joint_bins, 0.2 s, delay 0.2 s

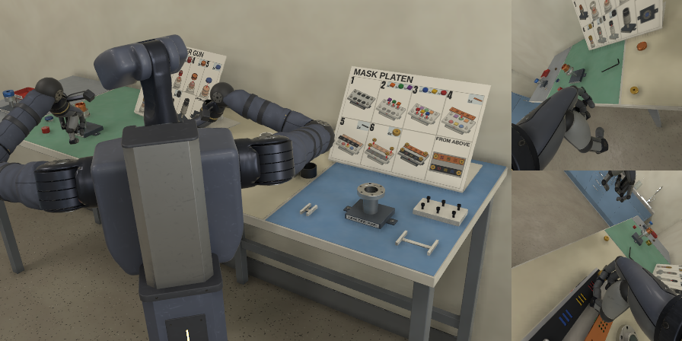R joints 71 37 -63 99 82 -71 -8, 544 -70 53, 0 1 -100, 43 90 1, 0, tips 17 38 104, 20 46 107, 7 45 63, -10 43 56, -22 42 51. L joints 73 52 -52 99 64 -83 29, 600 271 121, 0 0 -100, -99 17 0, 26, tips 16 -18 107, 16 -76 108, 6 -43 74, -10 -40 66, -21 -39 59. Torso joints 555. Base. Camera -1040 -35 785, 88 -13 -45, -17 -98 -5

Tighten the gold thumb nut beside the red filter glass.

129 126 128 130 127 127 131 0 128 123 130 127 135 131 128 129 129 128 127 130 128 127 129 129 128 128 133 127 125 132 71 128 128 128 128 128 128 128 128 128 128 128 128 128 128 128 128 128 128 129
